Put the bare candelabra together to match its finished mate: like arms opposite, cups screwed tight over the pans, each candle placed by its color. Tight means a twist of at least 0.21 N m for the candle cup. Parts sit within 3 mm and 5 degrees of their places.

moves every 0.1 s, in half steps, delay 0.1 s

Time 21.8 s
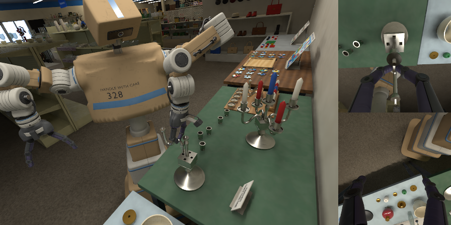C531 R377600361500600500587500549126t500426646i500574647e328516378 L495607374487599510444501417004t500510646i500489646e538519408

hold
hold
hold
hold
L503498503
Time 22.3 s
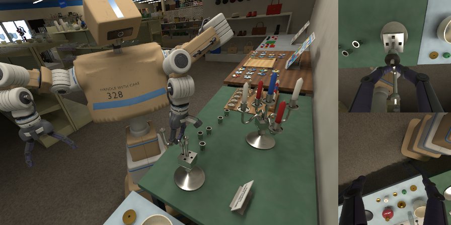C531 R377600361501600500587500549126t500426646i500574647e328516379 L494608373487599510444501417004t500510646i500489646e537520407

L503500503
L501502504
L500502503
L500502503
L500502503
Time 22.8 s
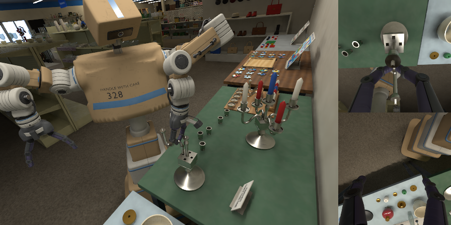C531 R377600361500600500587500549126t500426646i500574647e328516378 L494608373487599510444501417004t500510646i500489646e537520407

L501502504
L503502503
L501502501
hold
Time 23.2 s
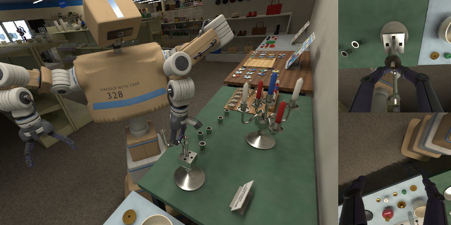C531 R377600361500600500587500549126t500426646i500574647e328516378 L494609374487599510444501417004t500510646i500489646e537521407

L500500503
hold
hold
hold
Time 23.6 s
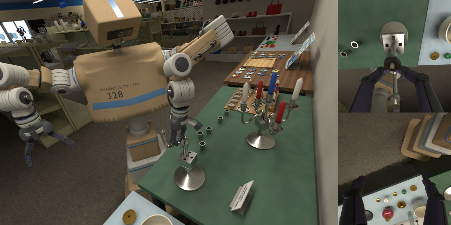C531 R377600361500600500587500549126t500426646i500574647e328516378 L494610373487599510444501417004t500510646i500489646e537521407

L503498503
L501500501
L500504503
L500508503
L501508504
L503506503
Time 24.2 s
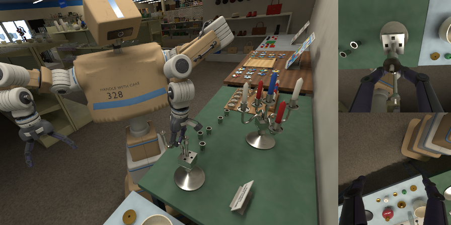C531 R377600361501600500587500549126t500426646i500574647e328516378 L494611373487599510444501417004t500510646i500489646e537522406

L503504503
L503504503
L501502504499500499500
L500504503497500497500
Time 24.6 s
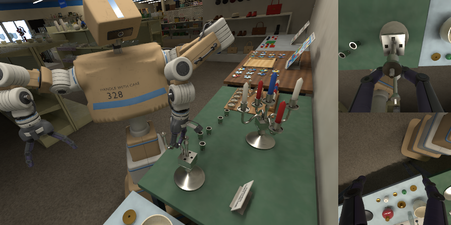C531 R377600361500600500587500549126t500426646i500574647e328516378 L495613373487599510444501417004t500510646i500489646e538523406

L500506503496500496500
L501508504496500496500
L501496501500500500500
hold
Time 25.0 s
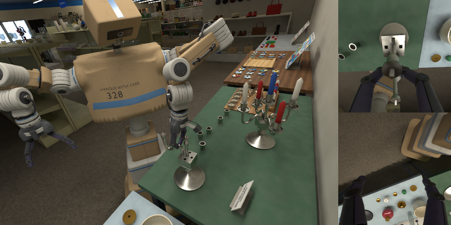C531 R377600361501600500587500549126t500426646i500574647e328516378 L495614373490599508444501417004t500510646i500489645e537523406

L500494503
hold
hold
hold
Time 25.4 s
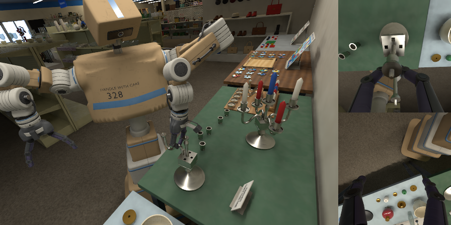C531 R377600361500600500587500549126t500426646i500574647e328516378 L494614373489599509443501417004t500510646i500489646e537523406

hold
L503500503499500499500
L503502503
L501502501
L501502501
L501504501
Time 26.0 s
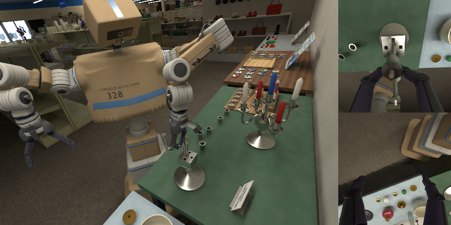C531 R377600361501600500587500549126t500426646i500574647e328516379 L495614373489599508443501418004t500510646i500489646e537523405

L503506503
L503506503
L503504503
L501504501
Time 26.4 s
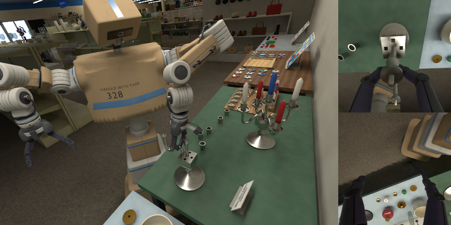C531 R377600361500600500587500549126t500426646i500574647e328516378 L495616373489599508443501418004t500510646i500489646e537524405

L500506503
L500506503
L501504504
L503504503
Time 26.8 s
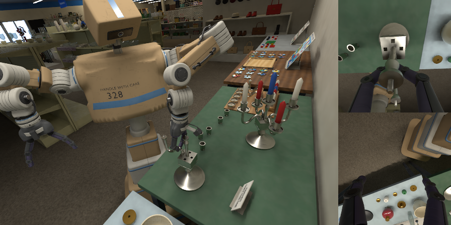C531 R377600361500600500587500549126t500426646i500574647e328516378 L495617373490599508444501417004t500510646i500489645e537525405

L501506501
L501498501
hold
hold
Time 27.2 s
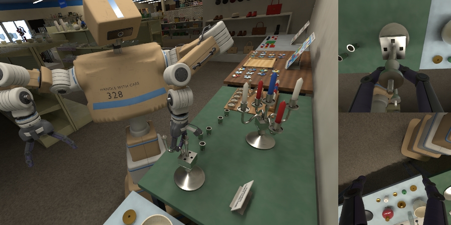C531 R377600361501600500587500549126t500426646i500574647e328516378 L495617373490599508444501417004t500510646i500489645e537525404

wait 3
Lt500472484i500541470
Lt500487494i500521489
Lt500501500i500500501
Lt500502500i500498500
Lt500504500i500496500
Lt500512500i500490500
Lt500514500i500488500
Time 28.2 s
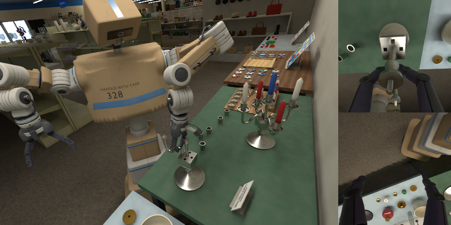C531 R377600361501600500587500549126t500426646i500574647e328516378 L495617373489599508444501417010t500513646i500486646e537525404

Lt500509500i500492500
Lt500502500i500497500
Li500501500
hold
hold
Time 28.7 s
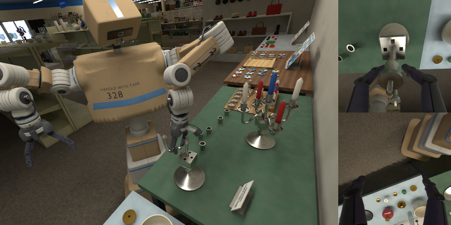C531 R377600361501600500587500549126t500426646i500574647e328516378 L495617373489599508443501418030t500523646i500477646e537525404

hold
L500492506499500499500
L500486506497500497500
L498474507496500496500
L497464508493500493500
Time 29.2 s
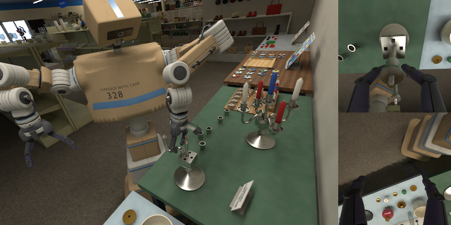C531 R377600361500600500587500549126t500426646i500574647e328516378 L495616373491599507444501417029t500523646i500477646e537524405

L498456513492500491500
L500452518492500488500
L506452524493500490500
L510454529496500493500
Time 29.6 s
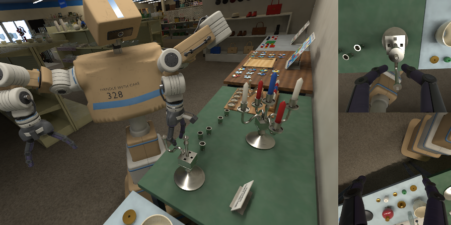C531 R377600361500600500587500549126t500426646i500574647e328516378 L494607376498600501444500417029t500523646i500477646e535518407

L514456531
L515460532500500500500
L514466528
L511472525
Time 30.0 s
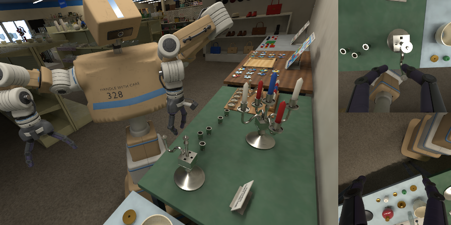C531 R377600361501600500587500549126t500426646i500574647e328516378 L497599381500600500444499417029t500523646i500477646e538512413

L509480516
L505486512
hold
hold
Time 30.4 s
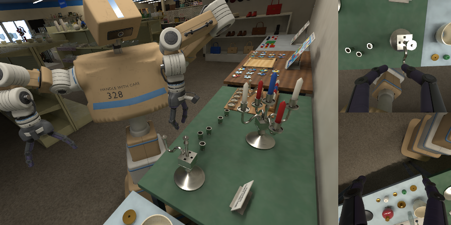C531 R377600361501600500587500549126t500426646i500574647e328516378 L498595384500600500444500417029t500523646i500477646e540510417

hold
B498502500
B493508500
B486517500
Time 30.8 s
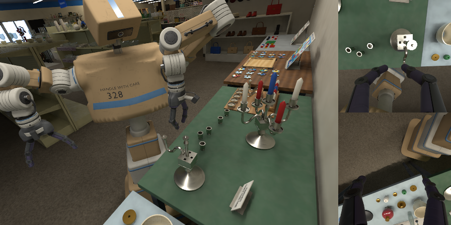C531 R377600361501600500587499549126t500426646i500574647e328516379 L499595384500600500444500417029t500523646i500477646e540510417

B479526500
B472533500
B467540500
B463545500
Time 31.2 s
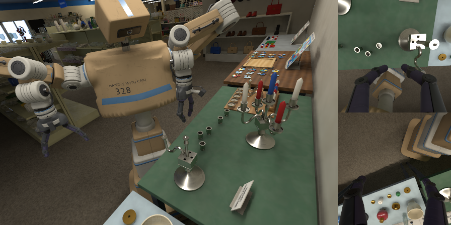C531 R386600374500600500587500549126t500426646i500574647e336516389 L508595397499600500444500417029t500523646i500477646e548510428

B460548500
B460548501
B460548501
B463545500
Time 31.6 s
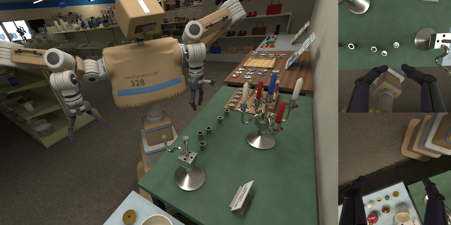C531 R400600395500600500587500550126t500426646i500574647e350516410 L522595418500600500444500417029t500523646i500477646e562510448

B467540500
B472533500
B478525500
B487516500
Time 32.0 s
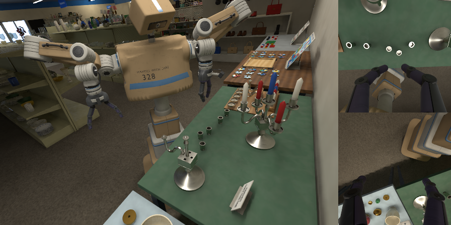C531 R412600412500600500587500549126t500426646i500574647e362516427 L534595435499600500444500417029t500523646i500477646e574510466

B494508500
hold
hold
hold
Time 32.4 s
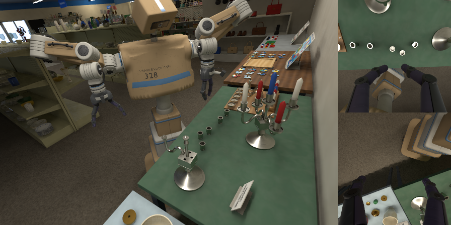C531 R414600414500600500587500549126t500426646i500574647e365516432 L536595438499600500444500417029t500523646i500477646e577510470

hold
hold
hold
hold
B498503505
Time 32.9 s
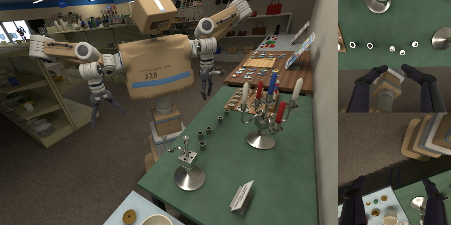C531 R414600414500600500587500549126t500426646i500574647e365516432 L536595438500600500444500417029t500523646i500477646e577510470

B493511518
B485521535
B478531551
B474537561
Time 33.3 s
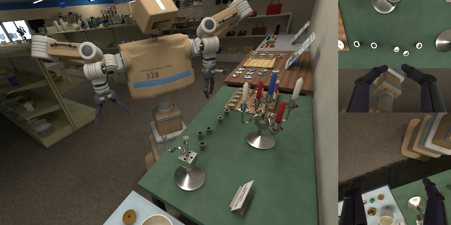C531 R421600415501600500584499554126t500426646i500574647e372516431 L541595444500600501448500415029t500523646i500477646e583510480

B473538564
B475535560
B479529549
B486519532
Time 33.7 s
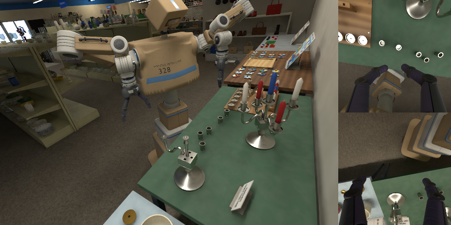C531 R450600423500600500574500568126t500426646i500574647e398516429 L563595473499600500464500407029t500523646i500477646e596510514

hold
hold
hold
hold
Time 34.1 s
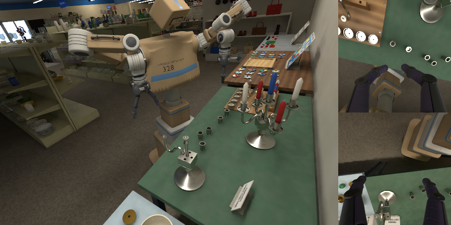C531 R458600426500600500570500572126t500426646i500574647e406517429 L568595482499600500469500405029t500523646i500477646e599510525

hold
L509500510
L521504511500502500500
L539510519500506500500
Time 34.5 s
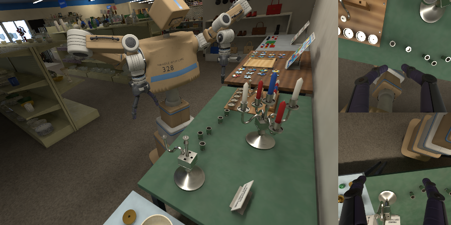C531 R458600426500600500570500572126t500426646i500574647e406516430 L568595483500600500469500405029t500523646i500477646e599510526

L555514526500508500500
L572520535500508500500
L579524540500510500500
L584524543500510500500
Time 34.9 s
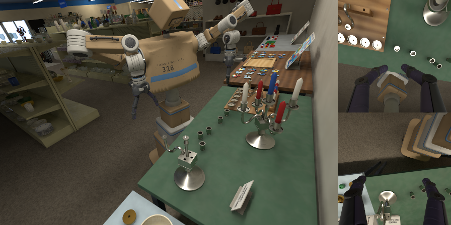C531 R457600426501600500570500572126t500426646i500574647e406516430 L579599487499600500464500407029t500523646i500477646e606513532

L586524542499510499500
L586524542499510499500e530522554
L584524543500510497500
L584522540501510499500
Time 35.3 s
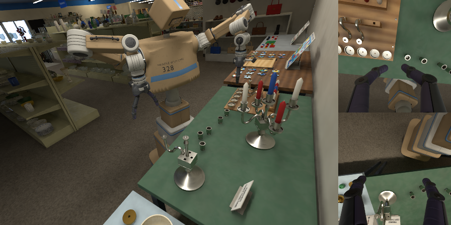C531 R458600426501600500570500572126t500426646i500574647e405516430 L596604495499600500457499410029t500523646i500477646e614519545

L583524539501510499500
L582524537499510499500
R499498501 L581524540499512499500
L581526540500512497500
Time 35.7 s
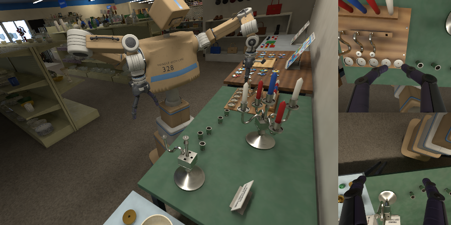C531 R458600426501600500570500572126t500426646i500574647e406516430 L614610503499600500451499413029t500523646i500477646e619524555

L580532541500510497500
L569544538500508497500e509524519
L555556534e509532513
L535560527e511540509
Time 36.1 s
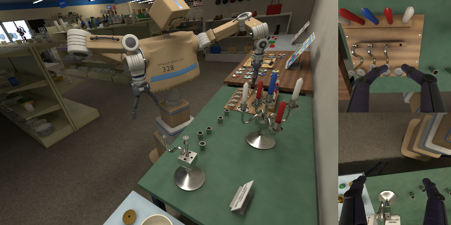C531 R458600426500600500570500572126t500426646i500574647e406516429 L630617511499600500445499417029t500523646i500477646e621530561

L517552519499502499500e508538506
L508536512e505526503
L502522509e504518499
Le503510497
